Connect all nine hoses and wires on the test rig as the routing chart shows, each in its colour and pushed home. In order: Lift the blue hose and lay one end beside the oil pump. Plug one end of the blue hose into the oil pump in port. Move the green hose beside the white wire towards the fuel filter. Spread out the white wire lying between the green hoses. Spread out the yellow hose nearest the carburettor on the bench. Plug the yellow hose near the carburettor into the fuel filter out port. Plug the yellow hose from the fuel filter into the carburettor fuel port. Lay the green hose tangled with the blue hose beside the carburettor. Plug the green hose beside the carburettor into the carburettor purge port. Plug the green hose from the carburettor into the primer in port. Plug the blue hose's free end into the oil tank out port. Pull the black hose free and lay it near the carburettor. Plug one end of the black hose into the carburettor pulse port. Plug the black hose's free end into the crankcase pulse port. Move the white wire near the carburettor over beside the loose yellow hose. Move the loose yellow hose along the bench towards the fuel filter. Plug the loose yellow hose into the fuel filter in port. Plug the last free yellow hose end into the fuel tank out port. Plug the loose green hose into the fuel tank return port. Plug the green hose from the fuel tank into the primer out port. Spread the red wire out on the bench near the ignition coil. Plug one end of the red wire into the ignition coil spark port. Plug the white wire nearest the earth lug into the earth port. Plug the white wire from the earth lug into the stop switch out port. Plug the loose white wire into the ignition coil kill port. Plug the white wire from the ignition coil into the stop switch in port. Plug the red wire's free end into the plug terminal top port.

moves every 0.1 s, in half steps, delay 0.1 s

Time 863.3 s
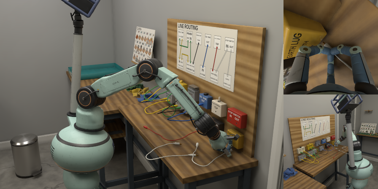C518 R599679579555575536437566459000t500491631i506504631m494503631e506578591

Rm503498501
R500504500t500505500m504497500
R495504495t500506500m505497500
R486502488502496500500t500506499
R481504485502494500500t500503498i498499499m503498498
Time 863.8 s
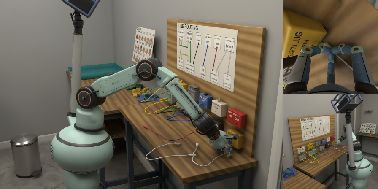C518 R598679578555575537438566458000t500493635i509505633m495504635e506578591

R479502485500494502500t500507495i493496497m507495494
R500500500500500500500t500509493i490494494m511493491
Rt500511492i489494493m512492490
hold
hold
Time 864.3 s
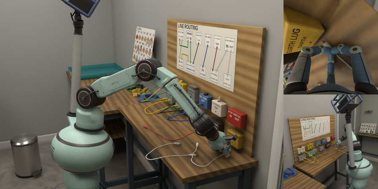C518 R597679577554575538438566458000t500494635i507504633m496503634e505578590

hold
hold
hold
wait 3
Rt500507494i493496494m509494492
R500498500t500498497i500501497m499499496
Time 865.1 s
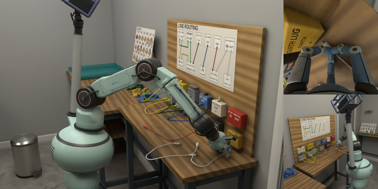C518 R597679577554575538438566458000t500494635i507504633m496503634e505578590

Rt500488499i508505499m490505498
Rt500486500i510506500m487507499
Rt500489500
Rt500495499
hold
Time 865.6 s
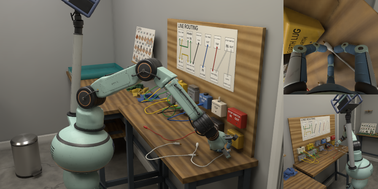C518 R597679577554575538438566458020t500481634i515509632m485509632e505578590

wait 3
Rt500501500i499500500m501499500
Rt500503499i497498499m503498498
Rt500504500i497499500m503498500
Rt500503499i497498499m503498498
Rt500501501i499500501m501500501
Rt500501499i497498499m503499499
R502500500t500499501i501500501m499501501
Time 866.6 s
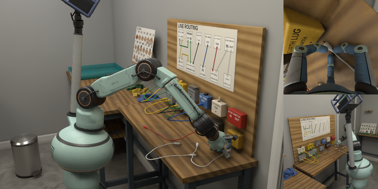C518 R597679577554575538438566458018t500483632i514508632m485508632e505578590

R505500503t500500501m500500501
R509502506t500500501i501501501m499500501
R511504507
R513504505498498501500
R509504504
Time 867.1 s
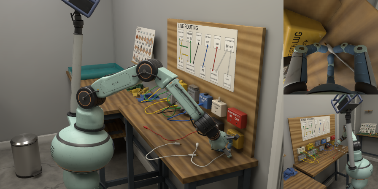C518 R599679578554575538438566458018t500483633i514508633m485508633e506579590

R507506506500500500500
hold
Ri501501500m500501500
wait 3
Rt500505500i496499501m504499501
hold
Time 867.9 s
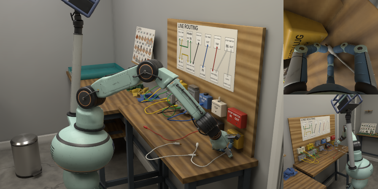C518 R600679579554576538438566457017t500483633i514508632m486508632e507579591

Rt500505499i496498500m504498500
R502504500t500500499i499500499m502500499
Rt500502498i495498496m505498496
Rt500505496i491496493m509496493
Rt500507495i488495491m512495491
